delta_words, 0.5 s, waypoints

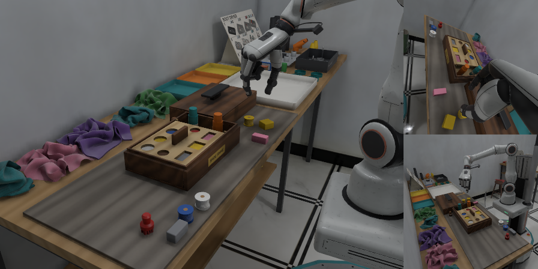R 186 377 1098, -3 100 1, -94 -3 -35, 28, tips 21 32 177, 22 101 178, 8 62 106, -14 57 93, -31 56 84. Camera 536, 0 44 90, 100 -1 0

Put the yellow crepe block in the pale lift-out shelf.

R right 43 down 57 away 34 ccw 9 tipright 2 open 2t500498500i500502500m500500500r500500500l500500500
